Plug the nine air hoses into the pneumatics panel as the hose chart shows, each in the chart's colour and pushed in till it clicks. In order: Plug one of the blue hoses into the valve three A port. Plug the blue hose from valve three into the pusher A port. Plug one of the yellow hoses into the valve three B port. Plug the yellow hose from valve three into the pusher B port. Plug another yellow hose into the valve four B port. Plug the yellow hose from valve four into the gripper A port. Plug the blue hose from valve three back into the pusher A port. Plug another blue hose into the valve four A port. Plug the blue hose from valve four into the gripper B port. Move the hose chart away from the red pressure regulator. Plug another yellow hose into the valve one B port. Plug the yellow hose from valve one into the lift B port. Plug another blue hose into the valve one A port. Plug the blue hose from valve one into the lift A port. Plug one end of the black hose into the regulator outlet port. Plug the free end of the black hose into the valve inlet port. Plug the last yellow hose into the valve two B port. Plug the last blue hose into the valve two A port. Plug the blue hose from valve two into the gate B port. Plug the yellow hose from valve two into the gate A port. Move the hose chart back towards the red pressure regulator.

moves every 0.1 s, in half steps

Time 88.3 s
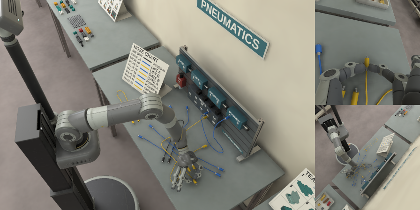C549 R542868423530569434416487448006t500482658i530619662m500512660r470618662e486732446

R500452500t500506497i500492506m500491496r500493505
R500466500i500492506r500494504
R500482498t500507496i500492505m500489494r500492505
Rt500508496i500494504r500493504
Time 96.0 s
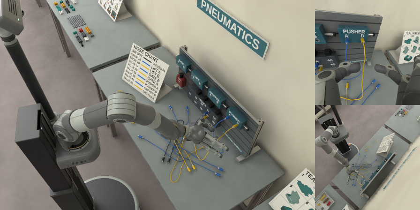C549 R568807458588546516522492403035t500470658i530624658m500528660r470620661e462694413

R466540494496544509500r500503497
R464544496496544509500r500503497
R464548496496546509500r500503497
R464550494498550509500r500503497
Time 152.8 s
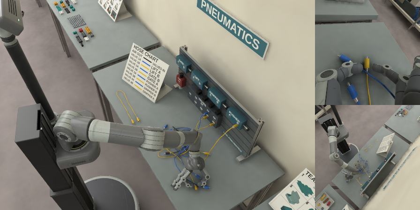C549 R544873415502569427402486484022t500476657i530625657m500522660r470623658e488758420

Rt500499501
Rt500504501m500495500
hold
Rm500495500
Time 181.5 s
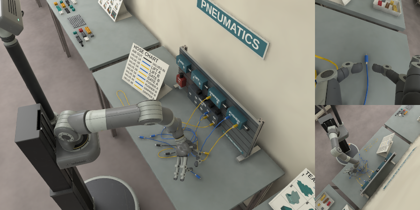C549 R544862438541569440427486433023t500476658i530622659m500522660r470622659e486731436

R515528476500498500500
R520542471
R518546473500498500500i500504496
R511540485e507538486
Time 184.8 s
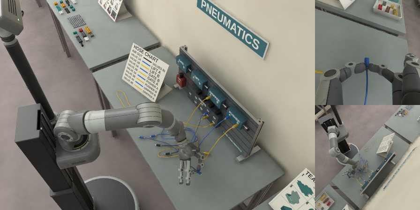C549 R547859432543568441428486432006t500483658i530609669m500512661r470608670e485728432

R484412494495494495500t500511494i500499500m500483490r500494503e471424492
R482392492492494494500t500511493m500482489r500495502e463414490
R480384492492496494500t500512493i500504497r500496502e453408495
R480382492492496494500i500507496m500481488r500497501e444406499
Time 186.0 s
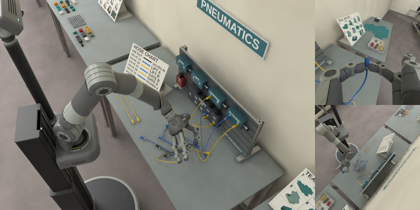C549 R537782428562551441438487423006t500483658i530607671m500512661r470604672e441673431

R496378499492494494500
R498380499492494494500t500517489i500506496m500475483r500499501
R498380499494494491500i500505496m500474482r500498501
R498378499494494491500t500516489i500503498m500475483r500496502
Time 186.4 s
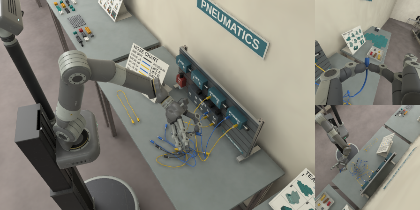C549 R537755428568544441441486421006t500483658i530609669m500512661r470603672e419663436

R498378499494494493500t500513492i500499500m500479487r500493504
R498380499494494493500t500511493i500499500m500483490r500492504
R498380499494494491500r500494503
R498378499494494491500
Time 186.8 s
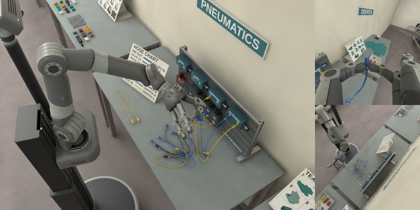C549 R536728428573538443444486418006t500483658i530602674m500512661r470595676e400660443

R495378497494494491500
R495380497494492491500
R498382499494492491500e448504525
R500388498496494491500t500512492m500481488
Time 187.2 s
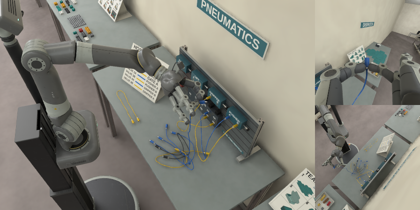C549 R536701427578530446448486416006t500483658i530601674m500512661r470595676e386660448

R498402499496494493500t500511493m500483490
R498428500497496495500
R500456498t500512492m500481488
R502480500t500511493m500483489
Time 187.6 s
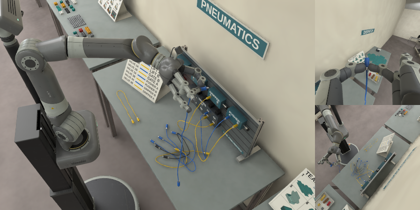C549 R535684427581526448449486415006t500483658i530601674m500512661r470595676e382660449

R502496500500498498500
hold
hold
hold
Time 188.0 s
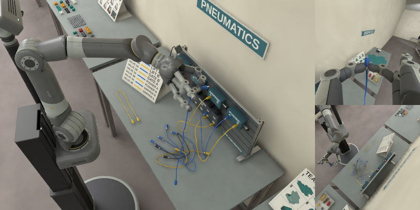C549 R535683427582525448450486414006t500483658i530601674m500512661r470595676e381660449

hold
hold
hold
hold
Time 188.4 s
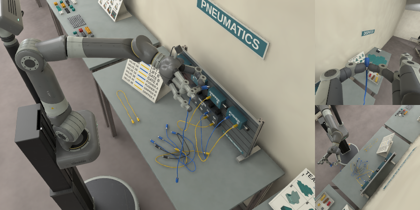C549 R535684427582525448450486414006t500483658i530601674m500512661r470595676e381660449

hold
hold
hold
hold
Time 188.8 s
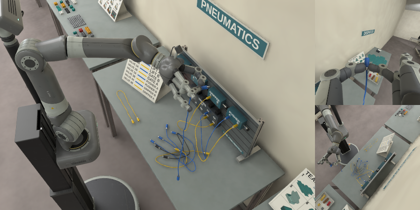C549 R535684427582525448450486414006t500483658i530601674m500512661r470595676e381660449

hold
hold
hold
hold
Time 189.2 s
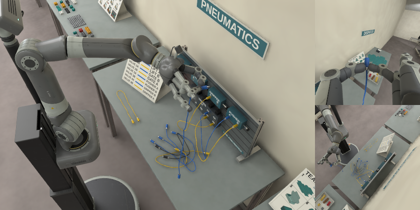C549 R535684427582525448450486414006t500483658i530601674m500512661r470595676e381660449

hold
hold
hold
hold
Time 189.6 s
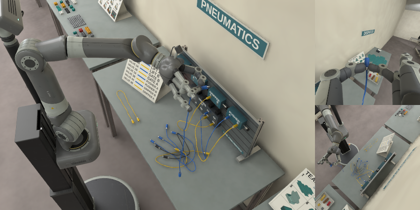C549 R535684427582525448450486414006t500483658i530601674m500512661r470595676e381660449

hold
hold
hold
hold
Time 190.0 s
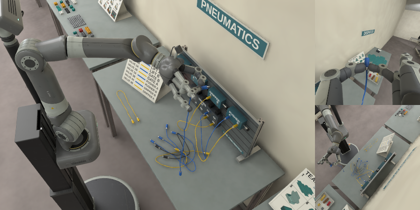C549 R535684427582525448450486414006t500483658i530601674m500512661r470595676e381660449

hold
hold
hold
hold
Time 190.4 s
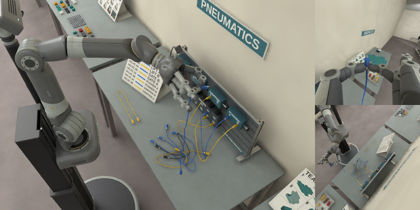C549 R535684427582525448450486414006t500483658i530601674m500512661r470595676e381660449

hold
hold
hold
hold
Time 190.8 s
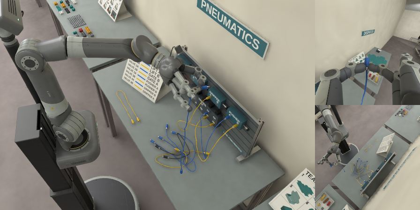C549 R535684427582525448450486414006t500483658i530601674m500512661r470595676e381660449

hold
hold
hold
hold
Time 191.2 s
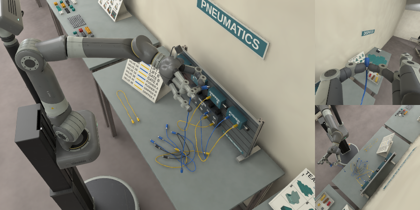C549 R535684427582525448450486414006t500483658i530601674m500512661r470595676e381660449

hold
hold
hold
hold
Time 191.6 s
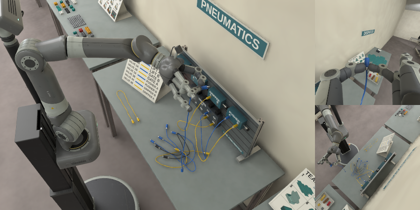C549 R535684427582525448450486414006t500483658i530601674m500512661r470595676e381660449

hold
hold
hold
hold
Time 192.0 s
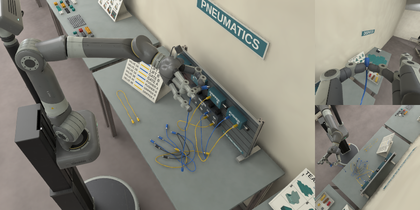C549 R535684427582525448450486414006t500483658i530601674m500512661r470595676e381660449

hold
hold
hold
hold
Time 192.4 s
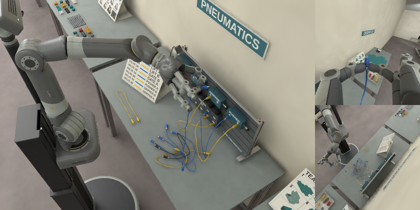C549 R535684427582525448450486414006t500483658i530601674m500512661r470595676e381660449

hold
hold
hold
hold
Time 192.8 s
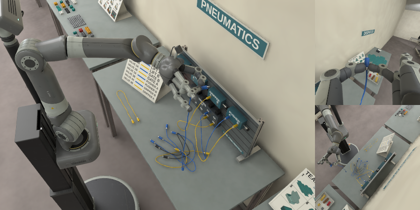C549 R535684427582525448450486414006t500483658i530601674m500512661r470595676e381660449

hold
hold
hold
hold
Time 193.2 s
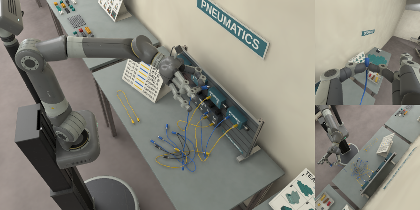C549 R535684427582525448450486414006t500483658i530601674m500512661r470595676e381660449

hold
hold
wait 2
R507508488500500502500
R516518474500498502500
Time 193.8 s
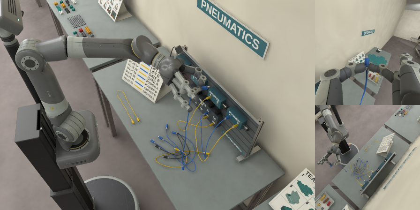C549 R536684426581526448450486415006t500483658i530601674m500512661r470595676e382660449

R529528456502496501500
R534536445502494501500
R537540440500494502500t500512492m500481488
R537538440500494502500t500514491m500478486
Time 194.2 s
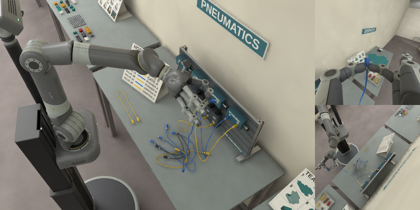C549 R543692415583528451453486413006t500483658i530601674m500512661r470595676e388660446

R536538442503494503500t500516489m500475483
R534538443503494503500t500518487m500472480
R528530454t500520486m500470477
R519520469500496500500t500522484m500467474
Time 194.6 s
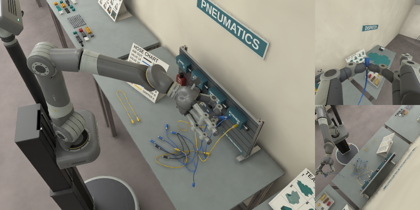C549 R551700403584530455457486411006t500483658i530601674m500512661r470595676e396659442

R508510484t500521485m500469476
Rt500518488i500504497m500473481r500496501
Rt500514490i500502499m500477485r500493503
Rt500511493i500503498m500483490r500494502
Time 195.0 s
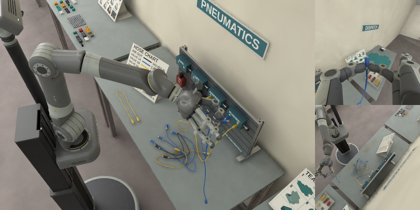C549 R552701401585530456458486410006t500483658i530600675m500512661r470591677e397659441

Ri500505497r500499500
Ri500506496r500503499
hold
Rr500504499
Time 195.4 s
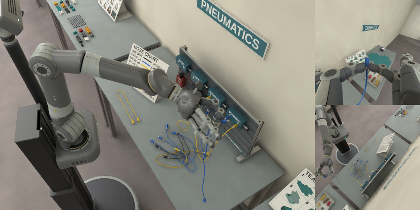C549 R552701401585530456458486410006t500483658i530602674m500512661r470592677e397659441

hold
hold
hold
hold
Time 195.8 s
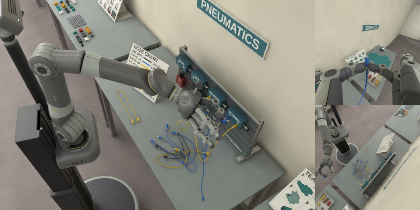C549 R552701401585530456458486410006t500483658i530602674m500512661r470594677e397659441

hold
hold
hold
hold
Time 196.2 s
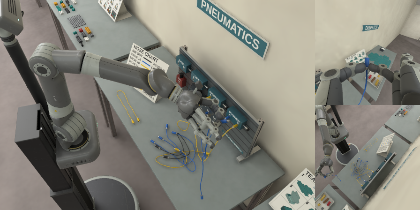C549 R552701401585530456458486410006t500483658i530602674m500512661r470594677e397659441

hold
hold
hold
hold
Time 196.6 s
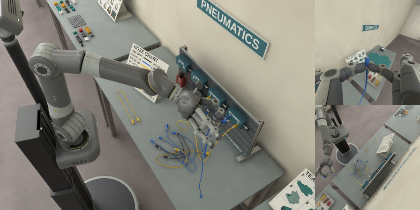C549 R552701401585530456458486410006t500483658i530602674m500512661r470594677e397659441

hold
hold
hold
hold
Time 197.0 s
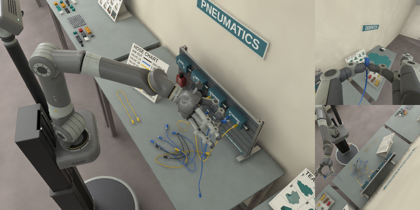C549 R552701401585530456458486410006t500483658i530602674m500512661r470594677e397659441

hold
hold
hold
hold
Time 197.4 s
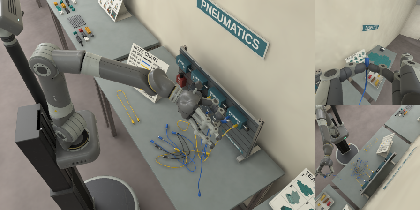C549 R552701401585530456458486410006t500483658i530602674m500512661r470594677e397659441

hold
hold
hold
hold
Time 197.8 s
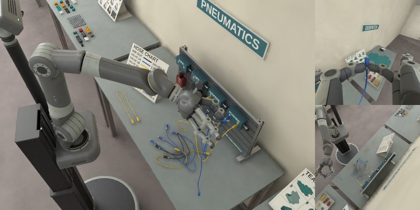C549 R552701401585530456458486410006t500483658i530602674m500512661r470594677e397659441

hold
hold
hold
hold
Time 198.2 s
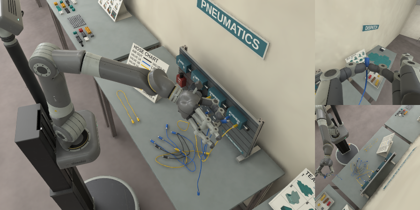C549 R552701401585530456458486410006t500483658i530602674m500512661r470594677e397659441

hold
hold
hold
hold
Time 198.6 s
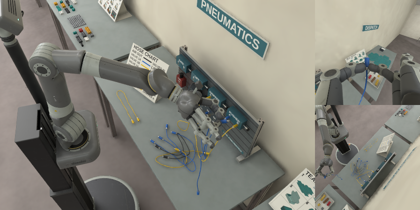C549 R552701401585530456458486410006t500483658i530602674m500512661r470594677e397659441

hold
hold
hold
hold
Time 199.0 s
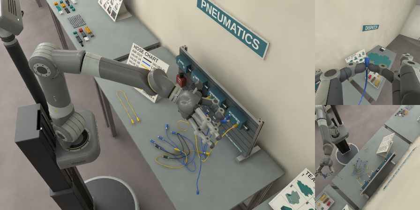C549 R552701401585530456458486410006t500483658i530602674m500512661r470594677e397659441

hold
hold
hold
hold
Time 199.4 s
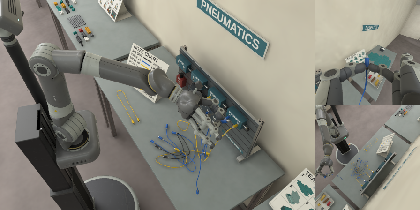C549 R552701401585530456458486410006t500483658i530602674m500512661r470594677e397659441

hold
hold
hold
hold
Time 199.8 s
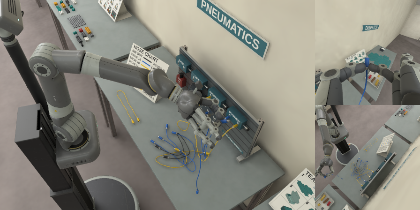C549 R552701401585530456458486410006t500483658i530602674m500512661r470594677e397659441

hold
hold
hold
R499512502500506502500
